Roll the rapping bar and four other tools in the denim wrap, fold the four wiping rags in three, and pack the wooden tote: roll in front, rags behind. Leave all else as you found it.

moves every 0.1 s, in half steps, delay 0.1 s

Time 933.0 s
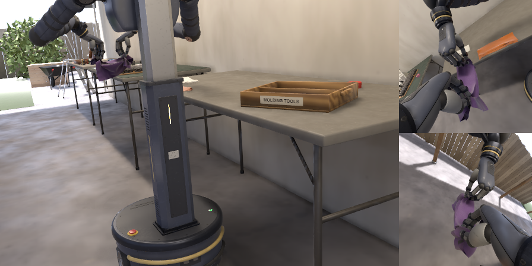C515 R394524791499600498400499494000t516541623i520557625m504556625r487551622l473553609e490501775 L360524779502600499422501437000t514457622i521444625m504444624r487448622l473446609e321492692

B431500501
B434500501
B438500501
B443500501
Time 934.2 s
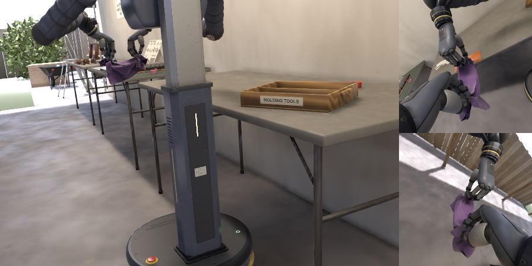C515 R419523736499600498400499494000t516541623i520557625m504556625r487551622l473552609e515501722 L386523725502600500423501437000t514457622i521444625m504444624r487448622l473446609e347492638

B501500485
R502498498 B500500478
L504498500 B500500472
B500500466
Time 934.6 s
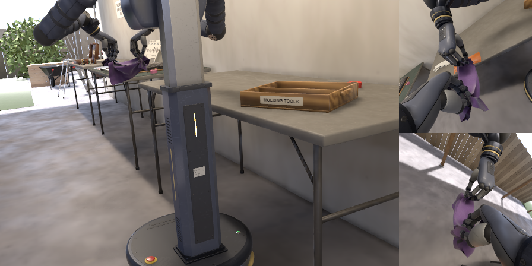C515 R423524739499600498400499497000t516541623i520557625m504556625r487551622l473552609e519501720 L390524728502600499420501439000t514457623i521444625m504444624r487448622l473446609e348492642

R502500502 B500500461
Rt501513495 L500500502 B500500455
B500500449
B500500444
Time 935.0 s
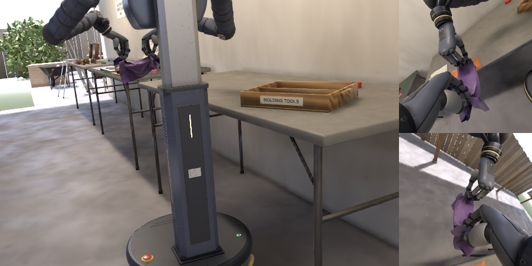C515 R438524743499600498400499509000t516541623i520557625m504556625r487551622l473552609e530501714 L403524737502600499414501449000t515457623i521444625m504444624r487448622l473446609e352492656

B500500439
L502500500 B500500435
R502500500 L502500500 B500500430
B500500427
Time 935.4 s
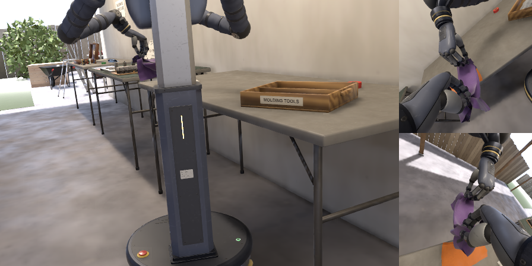C515 R461524747499600498404499526000t516541623i520557625m504556625r487551622l473552609e547501702 L426524747502600499406501465000t515457623i521444625m504444624r487448622l473446609e361492676

B500500423
B500500421
B500500418
B500500416
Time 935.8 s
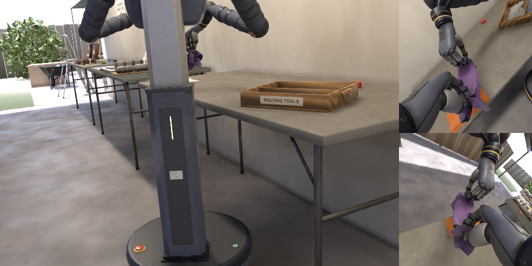C515 R491524746498600499412499547000t516541623i520557625m504556625r487551622l473552609e564501682 L456524754501600498401501487000t515457623i521444625m504444624r487448622l473446609e377492699

B500500414
B500500413
B500500413
B500500413
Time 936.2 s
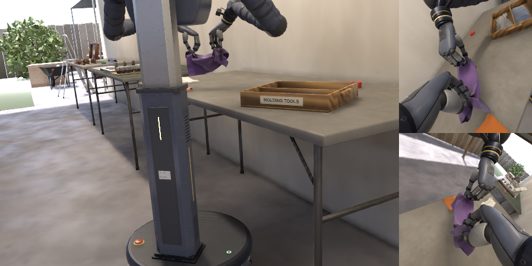C515 R522524737498600499426499568000t515541623i520557625m504556625r487551622l473552609e578501656 L491524753501600498401501512000t515457623i521444625m504445624r487448622l473446609e401492720

B500500413
Rm500495498 B500500414
B500500416
B500500418
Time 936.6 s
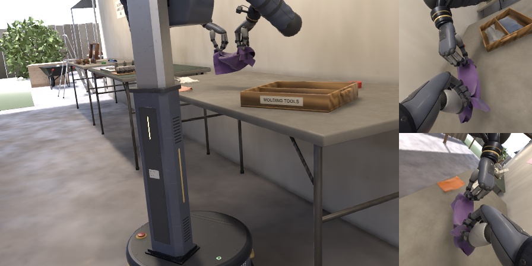C515 R551524719498600500446499584000t515541623i520557625m504556625r487551622l473552609e584501628 L525524743500600498407501537000t515457623i521444625m504445624r487448622l473446609e430492734

B500500420
B500500423
B500500427
B500500431
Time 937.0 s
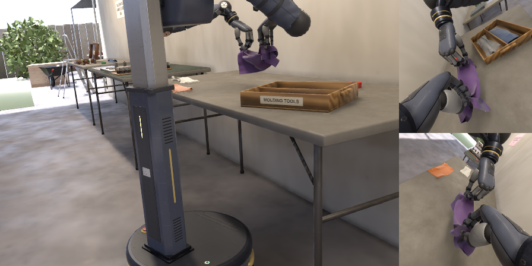C515 R573524697498600500468499595000t515541623i520557625m504556625r487551622l473552609e584501600 L553524726500600498418501558000t515457623i521444625m504445624r487448622l473446609e459492740

B500500435
B500500440
B500500445
B500500450
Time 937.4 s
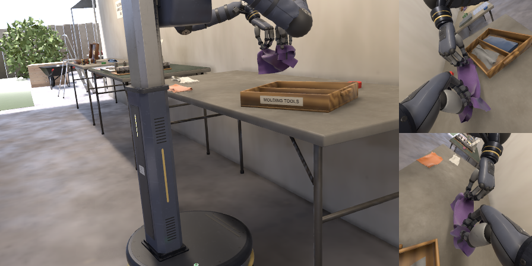C515 R587524676498600501487499599000t515541623i520557625m504556625r487551622l473552609e578501579 L573524708499600498431501573000t515457623i521444625m504445624r487448622l473446609e483492740

B500500455
R498498502 B500500461
L498500502 B500500467
B500500473
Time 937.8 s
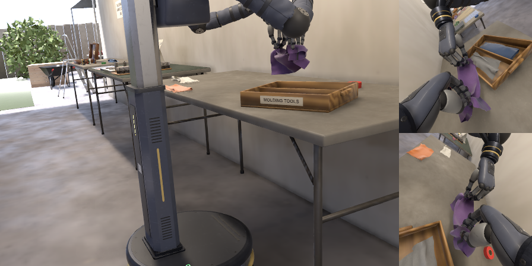C515 R594524659498600501500499600000t515541623i520557625m504556625r487551622l473552609e572501564 L585524693499600498442501581000t515457623i521444625m504445624r487448622l473446609e500492737

B500500479
B500500486
R498500502 L498500502 B500500493
hold
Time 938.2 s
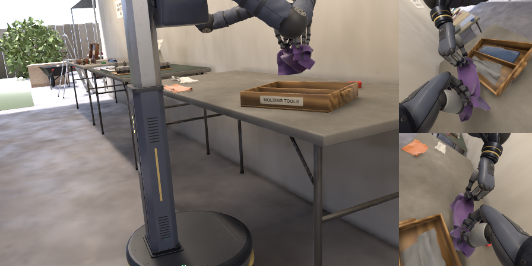C515 R596524651498600501507499600000t515541623i520557625m504556625r487551622l473552609e569501558 L589524685499600498447501585000t515457623i521444625m504445624r487448622l473446609e507492735

hold
hold
hold
hold
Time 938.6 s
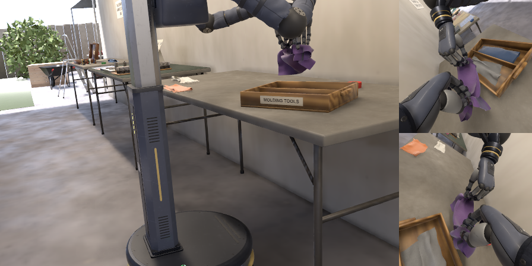C515 R596524651498600501507499600000t515541623i520557625m504556625r487551622l473552609e568501558 L589524685499600498448501585000t515457623i521444625m504445624r487448622l473446609e508492735

hold
R504500496500498500500 L500500496500496500500
R509500491500494500500 L501500488500492500500
R521500482500488500500 L504500478500488500500
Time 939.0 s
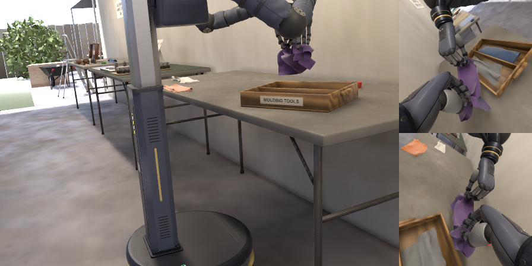C515 R596524651498600501507499600000t515541623i520557625m504556625r487551622l473552609e568501558 L589524685499600498447501585000t515457623i521444625m504445624r487448622l473446609e507492735

R530500476500484500500 L508500469500482500500
R536500471500480500500 L508500467500478500500
R536502469500478500500 L505500464500476500500
R534502469500478500500 L505500464500476500500
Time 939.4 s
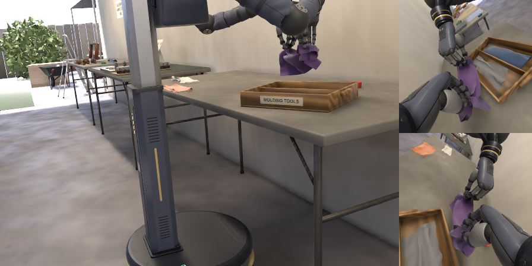C515 R602524646498600501495499600000t515541623i520557625m504556625r487551622l473552609e570499556 L591524680499600498437501577000t515457623i521444625m504444624r487448622l473446609e508493734

R534500469500480500500 L509500463500476500500
R536502469500480502500 L509500463500476500500
R538502469500478502500 L508500465500476498500
R538504469500478500500 L508500465500476498500
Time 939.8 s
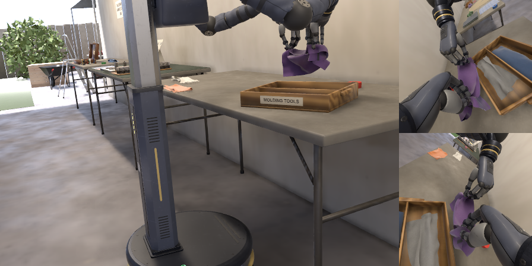C515 R610524640497600501480499598000t515541623i520557625m504556625r487551622l473552609e573495556 L592524672499600498424501565000t515457623i521444625m504444624r487448622l473446609e510496730

R536502469500480500500 L507502463500476500500
R534502469500480500500 L507500463500476500500
R534502473500480500500 L507500463500476500500
R528508478498484500500 L508500465500476500500
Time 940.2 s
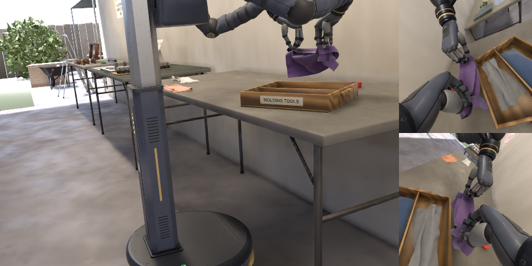C515 R618525633497600501465498594000t515541623i520557625m504556625r487551622l473552609e575491558 L594524664500600497413501550000t515457623i521444625m504444624r487448622l473446609e513498726

R519516485498490498500 L508500465500476500500l500501500
R509524491498494498500 L504504470500478500500
R504530498 L502510474500482500500
R500532502500500500500 L503520482500488500500
